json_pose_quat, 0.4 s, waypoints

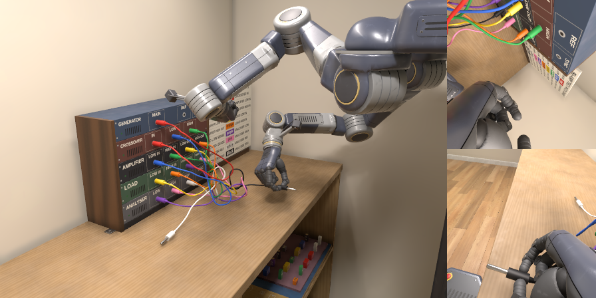R 366 17 879, -50 2 -87, 7 100 -1, 2, tips 18 34 106, 19 57 108, 7 45 62, -10 42 56, -22 41 51. L 530 85 1166, 29 -86 42, -29 34 89, 11, tips 17 -28 106, 18 -66 108, 6 -44 74, -10 -41 65, -21 -40 59. Base. Camera -133 907 1311, 61 -74 -28, -78 -63 -1
{"right": {"position": [0.366, 0.017, 0.879], "rotation": [0.258, -0.037, -0.965, -0.003], "gripper": 0.002, "thumb": [0.018, 0.034, 0.106], "index": [0.019, 0.057, 0.108], "middle": [0.007, 0.045, 0.062], "ring": [-0.010, 0.042, 0.056], "little": [-0.022, 0.041, 0.051]}, "left": {"position": [0.530, 0.085, 1.166], "rotation": [0.818, 0.536, 0.042, 0.202], "gripper": 0.011, "thumb": [0.017, -0.028, 0.106], "index": [0.018, -0.066, 0.108], "middle": [0.006, -0.044, 0.074], "ring": [-0.010, -0.041, 0.065], "little": [-0.021, -0.040, 0.059]}, "base": [0.000, 0.000, 0.000]}

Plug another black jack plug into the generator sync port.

{"right": {"position": [0.387, 0.017, 0.912], "rotation": [0.307, -0.167, -0.937, -0.023], "gripper": 0.000, "thumb": [0.019, 0.041, 0.103], "index": [0.020, 0.050, 0.104], "ring": [-0.011, 0.043, 0.055], "little": [-0.021, 0.041, 0.051]}, "left": {"position": [0.530, 0.085, 1.165], "rotation": [0.816, 0.540, 0.044, 0.201], "gripper": 0.012, "ring": [-0.010, -0.041, 0.064]}}
